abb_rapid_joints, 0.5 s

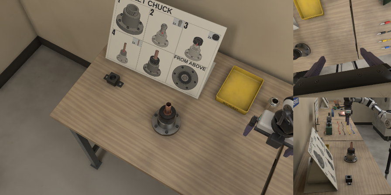R joints 68 111 -71 111 -63 99 -131, 654 -50 230, 0 0 -100, 0 -100 0, 110. Torso joints 579. Base. Camera 243 94 1040, 39 24 -89, 52 -86 -1
MoveAbsJ [67.6,111.2,-71.0,110.6,-63.2,99.1,-131.3], vmax, fine, tool0;
g_MoveTo 110.0;
Set_torso [579.4];
Set_base [0.0,0.0,0.0];

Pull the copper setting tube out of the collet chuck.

MoveAbsJ [63.2,113.9,-71.9,110.9,-61.1,96.8,-108.3], vmax, fine, tool0;
Set_base [0.6,0.0,0.0];
